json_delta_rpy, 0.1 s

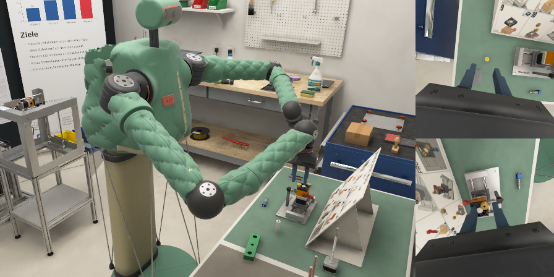R 713 64 150, 0 0 -100, -100 -6 0, 34. L 663 305 151, 42 -3 -91, -8 -100 0, 39. Base. Camera 1040 -1224 900, -46 79 -41, 86 51 1

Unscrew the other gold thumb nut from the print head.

{"right": {"position": {"x": 0.0, "y": 0.1, "z": -4.4}, "rotation": {"roll": 0.0, "pitch": 0.0, "yaw": -1.3}}}
